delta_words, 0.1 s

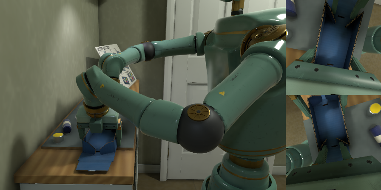R -117 307 759, -1 91 -42, -100 0 3, 39. L -121 324 644, 1 94 34, 100 0 -2, 95. Base. Camera 349, 0 26 96, 100 -1 0

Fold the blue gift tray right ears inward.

R left 1 down 1 near 5 tipaway 0 open 5 L down 2 away 1 tipaway 0 close 6 B500500500
